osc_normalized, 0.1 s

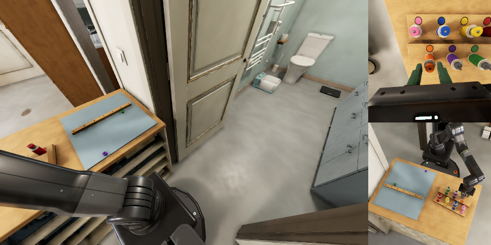R 521 400 129, 0 0 -100, -5 -100 0, 35. Base. Head -45 48. Camera -113 -54 576, 47 -47 -74, -71 -71 0

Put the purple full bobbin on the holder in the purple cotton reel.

[-0.001, -0.001, 0.045, 0.000, 0.000, 0.000, 0.36, 0.000, 0.000, 0.000, 0.000, 0.000]
